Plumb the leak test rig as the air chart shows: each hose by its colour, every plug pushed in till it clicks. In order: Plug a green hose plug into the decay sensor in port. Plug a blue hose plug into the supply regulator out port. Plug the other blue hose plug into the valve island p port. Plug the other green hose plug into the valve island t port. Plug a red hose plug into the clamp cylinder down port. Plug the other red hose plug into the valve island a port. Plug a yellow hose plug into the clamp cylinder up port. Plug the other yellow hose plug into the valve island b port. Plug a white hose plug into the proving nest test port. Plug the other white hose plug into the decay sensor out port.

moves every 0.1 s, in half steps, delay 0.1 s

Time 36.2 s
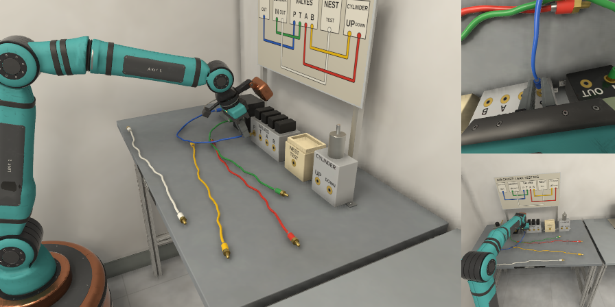C527 R505630538535592516458500591013

R511496507
R513496507500500500500
R515498508
R515498508
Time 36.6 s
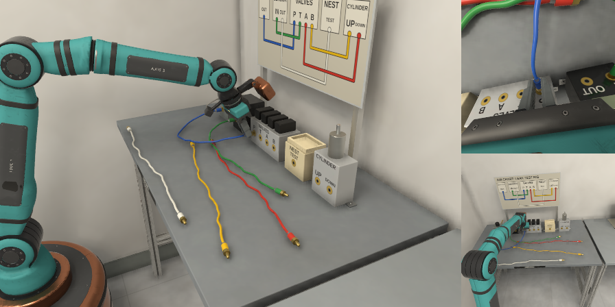C527 R507630539534593516458500591013

R517498510
R519498510
R517498510
R510498505
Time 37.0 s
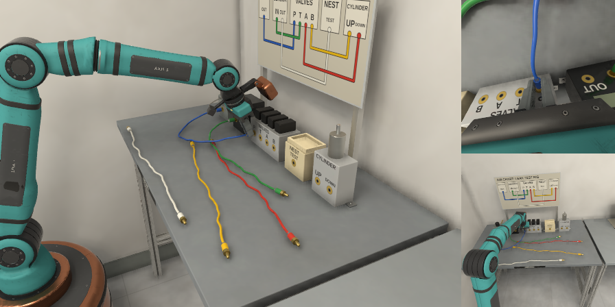C527 R509630539533593515458500591013

R506498503
R502498502
R496498500
hold
hold
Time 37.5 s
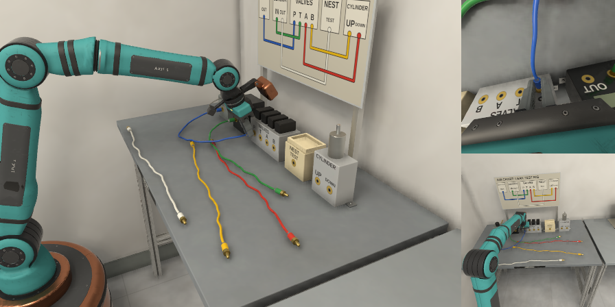C527 R509630539534593516458500591013

hold
R496496500500500500519
hold
hold
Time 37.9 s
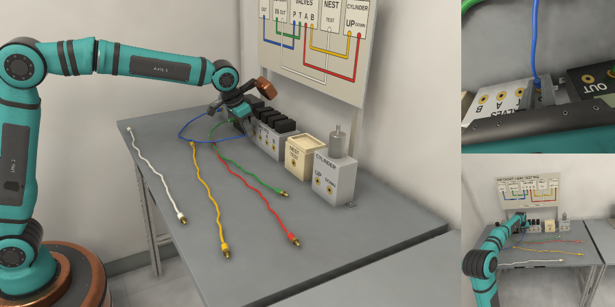C527 R509630539534593516458500591013

hold
R496492498
R495476493
R492460479500502498500
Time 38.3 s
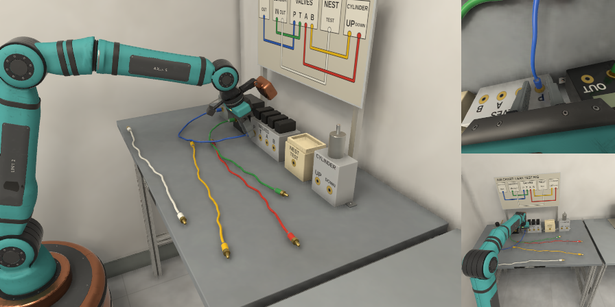C527 R508630539534593516458500591032

R494446455500512498500
R501448432500524498504
R509460412500536498500
R516476403500544498500
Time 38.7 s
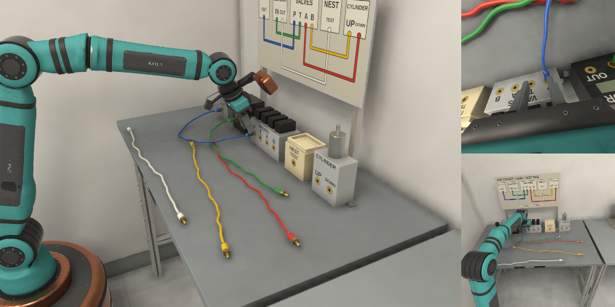C527 R508622532536592513465500594036

R520490397500548498500
R520498397500548498500
R522500396500550498500
R522502396498550498500
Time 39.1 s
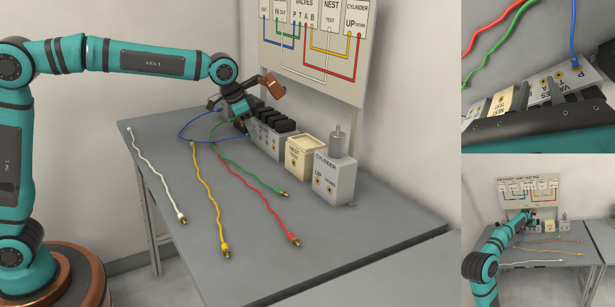C527 R511621516539592504490499600036

R522500396498550498500
R522502396498550498500
R522500396498550498500
R524502396498550498500
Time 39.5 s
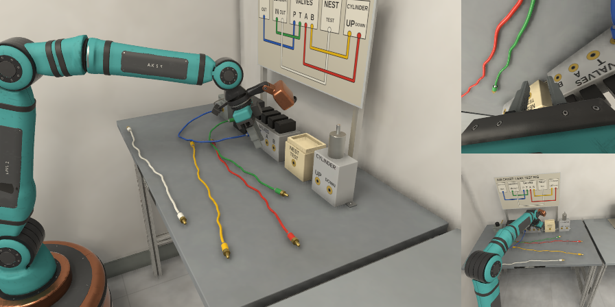C527 R515621499539592493518499598036

R524502396498550498500
R524506398498550498500
R522510398496550498500
R522514398496550498500
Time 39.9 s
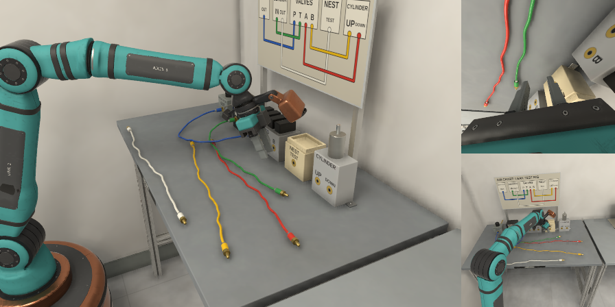C527 R520622482537591483545499589036

R524520398496550498500
R521522406498548500500
R518522419498542500500
R512516441498534500500
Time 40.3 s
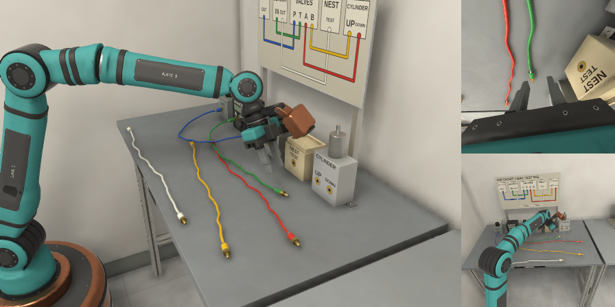C527 R523626466531591473567499574036

R505508466
hold
hold
hold
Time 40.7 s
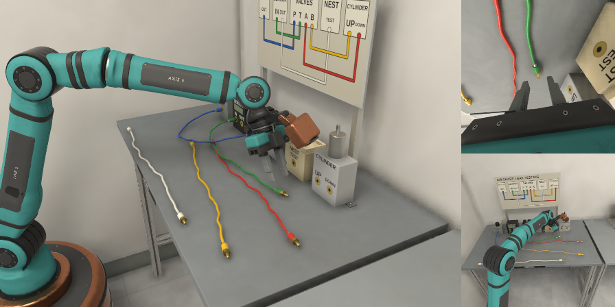C527 R525628460528591469575500566036

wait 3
R498524500
R498548500
R498560500
R498554502500502500500
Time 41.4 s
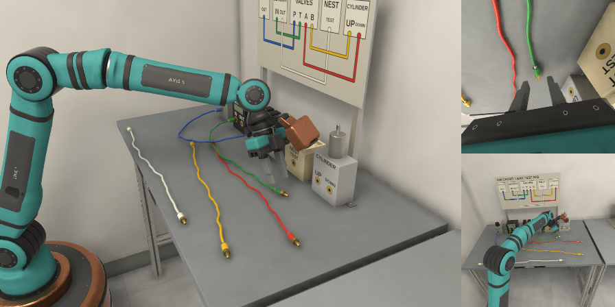C527 R525631460528591468575500566036

R498532502
hold
hold
hold
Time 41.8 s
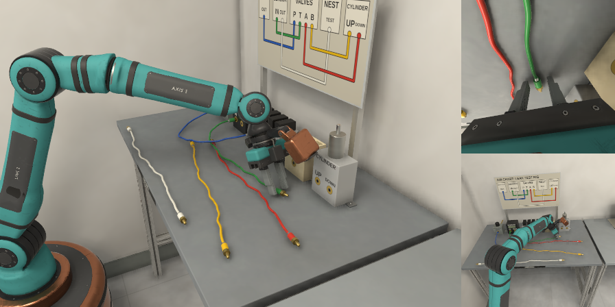C527 R525638460527591468576500565036

R498498500500500500464
hold
hold
hold
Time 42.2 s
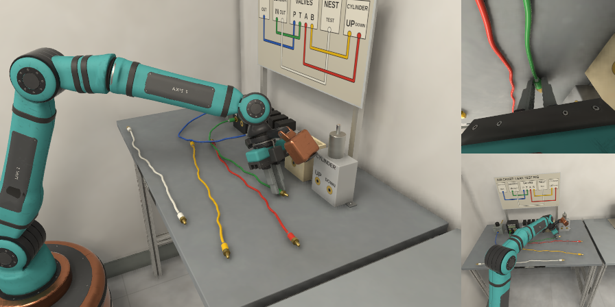C527 R525638460527591468576500565013

R496496502
hold
hold
hold
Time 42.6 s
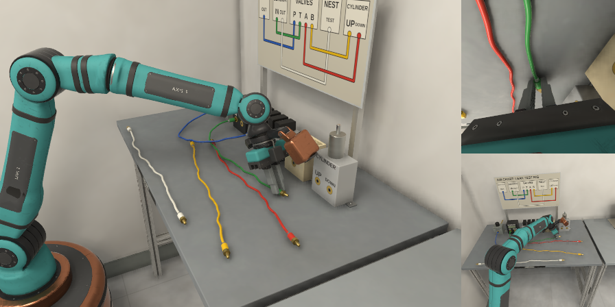C527 R525638460527591468576500565013

hold
R498492500500498498500
R496474500500490498500
R492450501500480500500
